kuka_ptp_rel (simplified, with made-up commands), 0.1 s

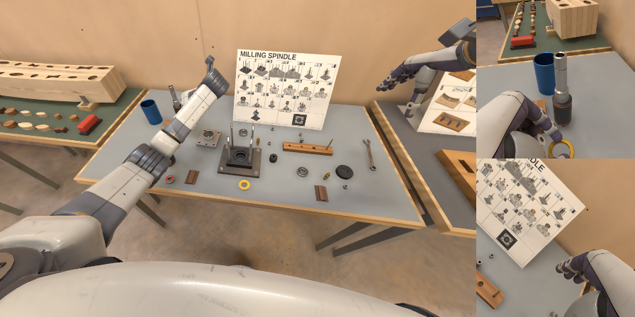R joints 67 57 -31 101 68 -96 19, 570 -347 293, 0 0 -100, 99 17 0, 96, tips 15 -12 123, 21 106 124, 4 106 125, -13 107 122, -28 104 102. L joints 56 13 -37 69 -10 -107 124, 723 272 110, 52 9 -85, 17 -99 0, 6, tips 15 -33 125, 16 -63 126, 5 -44 77, -11 -41 70, -21 -40 62. Torso joints 604. Camera 124 10 548, 61 8 -79, 13 -99 0

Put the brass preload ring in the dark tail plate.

L: PTP_REL {A1 -0.23, A2 0.24, A3 -0.03, A4 1.22, A5 0.02, A6 -0.37, A7 -0.30}
L: GRIP(0.0)
L: SET_middle({middle_x 0.1, middle_y -1.2, middle_z 3.4})
L: SET_ring({ring_x 0.0, ring_y -1.0, ring_z 2.9})
L: SET_little({little_x -0.4, little_y -0.4, little_z 2.6})
